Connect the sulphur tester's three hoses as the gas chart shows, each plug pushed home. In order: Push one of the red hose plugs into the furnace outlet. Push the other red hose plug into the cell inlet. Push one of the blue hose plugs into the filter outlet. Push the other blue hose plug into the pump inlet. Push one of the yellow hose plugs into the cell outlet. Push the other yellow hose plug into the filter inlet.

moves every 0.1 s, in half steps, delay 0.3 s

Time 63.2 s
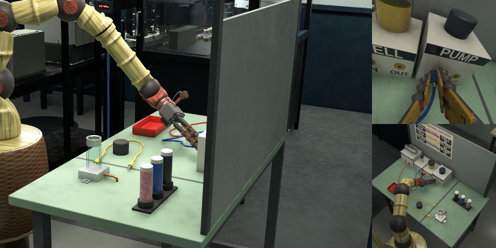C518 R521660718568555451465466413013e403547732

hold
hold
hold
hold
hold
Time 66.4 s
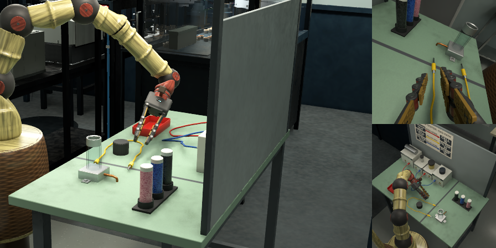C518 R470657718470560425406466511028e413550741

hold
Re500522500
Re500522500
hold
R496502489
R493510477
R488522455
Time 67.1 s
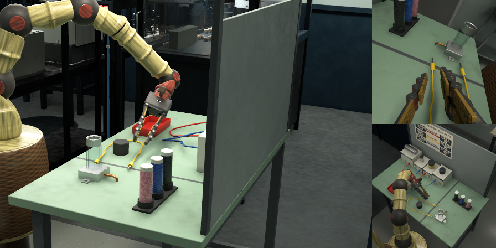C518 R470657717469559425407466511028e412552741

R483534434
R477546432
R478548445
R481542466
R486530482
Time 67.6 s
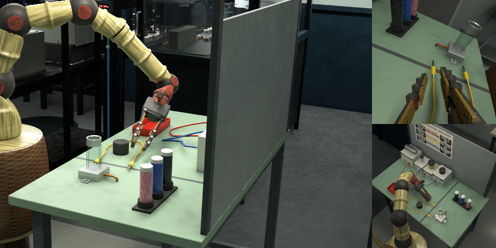C518 R467663707469559426407466511028e413553736

R492516494
hold
R495502497502500501500
R495502497502500501472
hold
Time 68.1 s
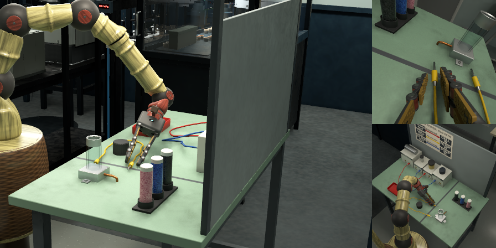C518 R465671701470559425406467511028e414555734

hold
hold
hold
hold
hold
hold
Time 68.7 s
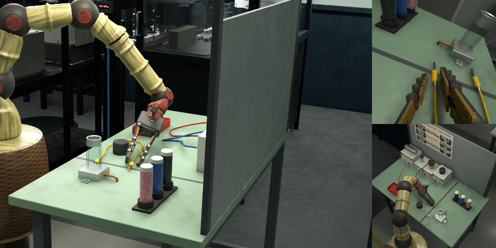C518 R465671701470559425406467511019e414555734

hold
hold
hold
hold
R502480501500494500500
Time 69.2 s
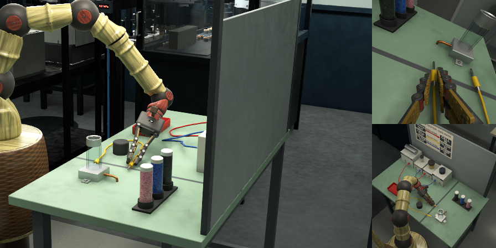C518 R464671701470559426407466511013e414555734

R506456505500488500500
R514428513501478498500e462462506
R521414521500470500500e454456509
R532424531500464500500e458464513
R543446540500462500500e473478520
R549472546497460501500
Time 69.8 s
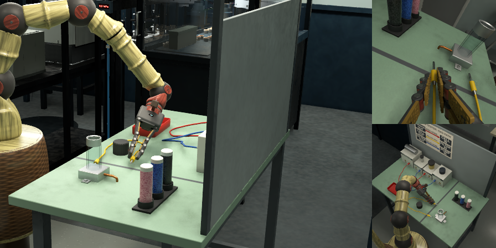C518 R466662703478560423406466500013e406547735

R550484548498460499500
R551492551500458500500
R549494550501458498500
R550494553501458498500
R551494551501458498500
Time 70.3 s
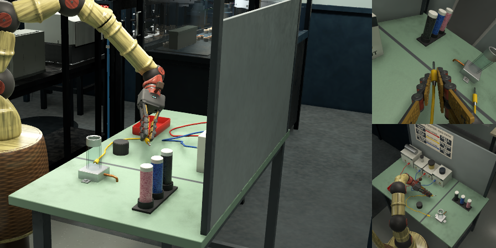C518 R478652714505559419411465470013e400543740

R551494551500458500500
R551496551500458500500
R550494553501458498500
R551496551503458499500
R556502549503458499500
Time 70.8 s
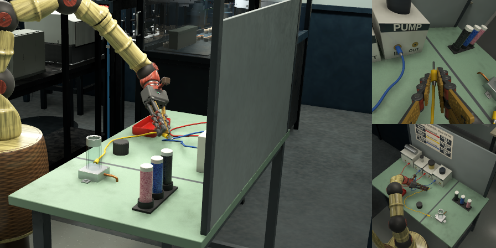C518 R491652728533558426428465440013e397543744

R563510544501458498500
R569526531501462498500
R572536517501468498500
R559538502503478499500
R540528495503486499500
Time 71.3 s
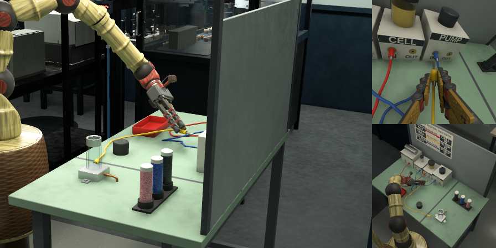C518 R508654741559558443455465418013e398544744

R516512494
hold
R497496496
hold
hold
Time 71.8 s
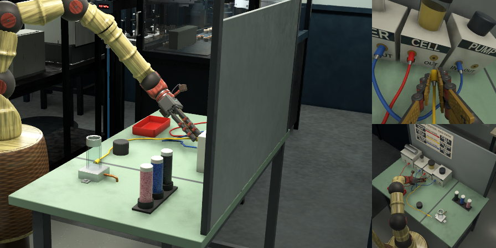C518 R518660741565558451465466413013e403548743

hold
R499496497
R502496496
R504496495
R507498495
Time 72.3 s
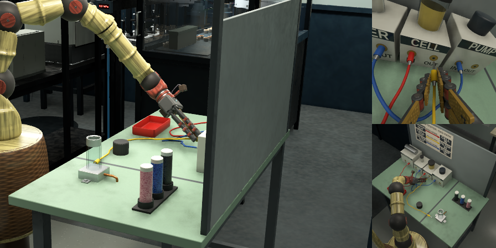C518 R518660741565558451464466413013e403548743

R507498495500498500500
R507498495
R508496493
R510496494
R510496494
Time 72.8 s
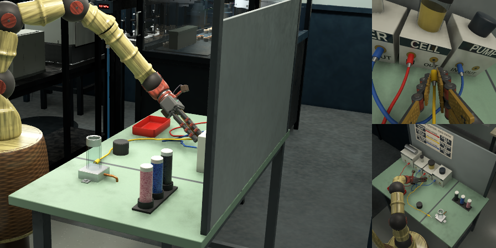C518 R520661740565558451465466413013e404549743

R510496494
R510496494
R510496494
R507496495
R510496494
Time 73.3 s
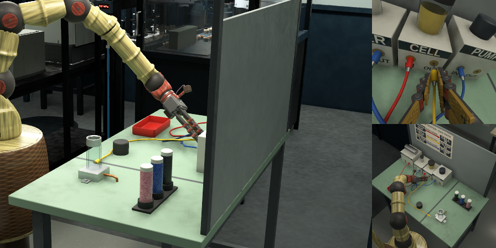C518 R523661739565558451465466413013e406550742

R512496493
R515496492
R512494493499500497500
R514492493
R520492492498498495500
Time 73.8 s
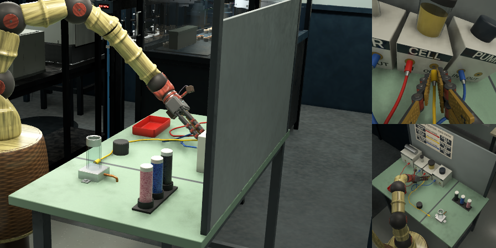C518 R525661738565558451465466413013e407550742

R520492492
R522492491
R520494492
R518494491
R518492491
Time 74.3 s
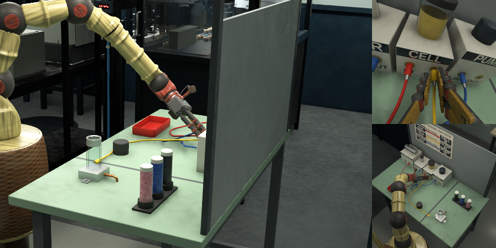C518 R527660737565558451465465413013e409552742

R520494490
hold
hold
R515494492
R512494494
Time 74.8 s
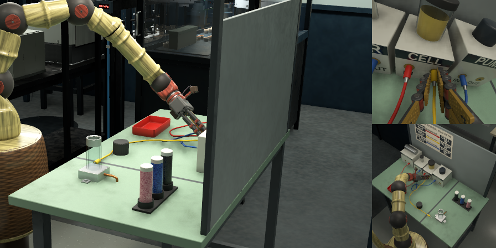C518 R528660737565558451465465413013e410552742

hold
R510494494
hold
hold
R502494496
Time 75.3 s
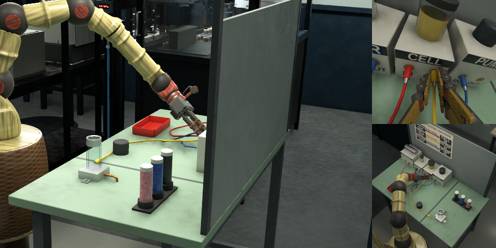C518 R528660737565558451465465413013e410552742

R496494500501500498514
R494494499
R494494499
R494494499499500497500
hold
hold
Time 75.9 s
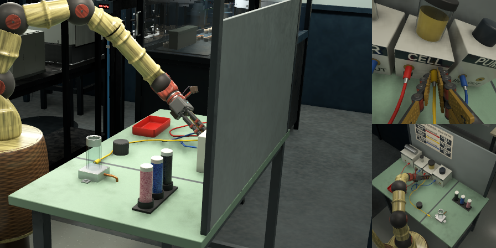C518 R528660737565558451465466413017e409551742

hold
hold
hold
R483484503500506500500
R466470506500512500500
R443462504500524500500
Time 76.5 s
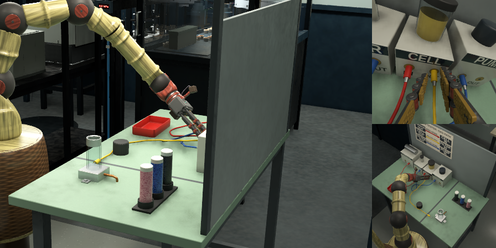C518 R527660737566557451465465413027e408551742

R427466496500534500500
R422478487500540500500
R423488481500542500500
R423498476501542503500
R421500475501542503500
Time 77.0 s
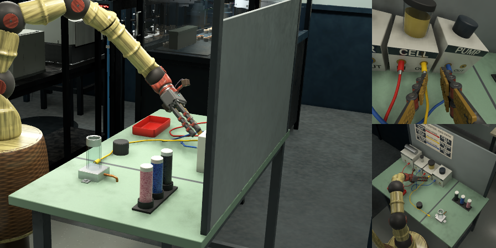C518 R512653737552557436444466424027e404547745

R422500474499544502500
R422500474500544500500
R421498475500544500500
R421498475500542500500
R421498475501542503500
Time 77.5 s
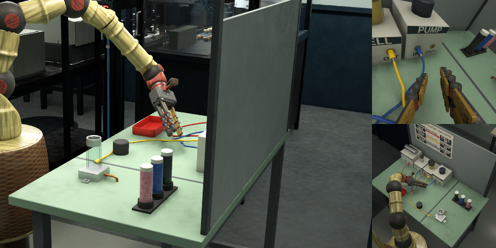C518 R493654731526558423421466448027e403546747

R421500475501542503500
R423498476502544501500
R421498475500544500500
R421498475500544500500
R420500477499542502500
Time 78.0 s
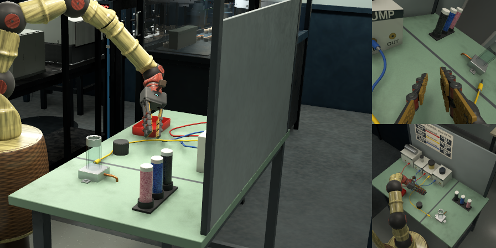C518 R473655726497559419408466479027e404546746

R422500478502542501500
R423500476502542501500
R424498477502542501500
R430498480499540502500
R445498485500532500500
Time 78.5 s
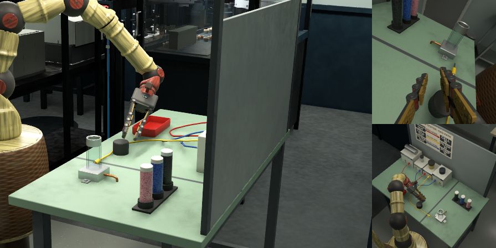C518 R456655721472560425406467508027e403544742

R459500489500522500500
R478498494
hold
hold
R492506485500502500500
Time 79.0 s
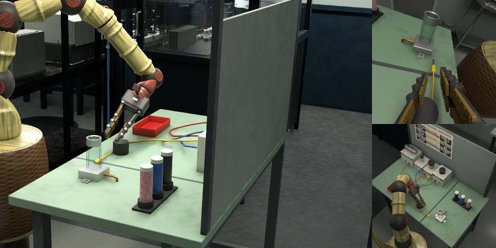C518 R444656718456560433411466529027e403542738

R482518469
R471536449502502501500
R467546440502502501500
R466552446
R470550461
